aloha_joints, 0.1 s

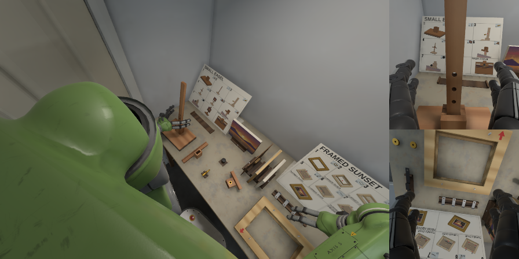R joints 13 -39 72 85 109 161 6, 375 -263 210, 0 0 -100, 0 100 0, 126, tips 18 -74 147, 18 74 147, -18 74 147, -18 -74 147. L joints 68 -14 36 56 111 -85 14, 460 498 168, 99 -8 -13, -9 -100 0, 126, tips 19 75 146, 18 -74 147, -18 -74 147, -18 74 147. Torso joints 840. Base. Head 42 55. Camera 85 49 856, 42 38 -82, 66 -75 0
[1.185, -0.244, 0.632, 0.972, 1.929, -1.485, 0.246, 1.00, 0.019, 0.075, 0.146, 0.018, -0.074, 0.147, -0.018, -0.074, 0.147, -0.018, 0.074, 0.147, 0.222, -0.685, 1.248, 1.484, 1.894, 2.810, 0.101, 1.00, 0.018, -0.074, 0.147, 0.018, 0.074, 0.147, -0.018, 0.074, 0.147, -0.018, -0.074, 0.147, 0.840, 0.000, 0.000, 0.000, 0.726, 0.965]

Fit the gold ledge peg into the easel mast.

[1.254, -0.277, 0.649, 0.995, 1.949, -1.572, 0.283, 0.89, 0.019, 0.062, 0.146, 0.018, -0.063, 0.147, -0.018, -0.063, 0.147, -0.018, 0.063, 0.147, 0.223, -0.686, 1.249, 1.485, 1.894, 2.810, 0.101, 1.00, 0.018, -0.074, 0.147, 0.018, 0.074, 0.147, -0.018, 0.074, 0.147, -0.018, -0.074, 0.147, 0.840, 0.000, 0.000, 0.000, 0.725, 0.965]
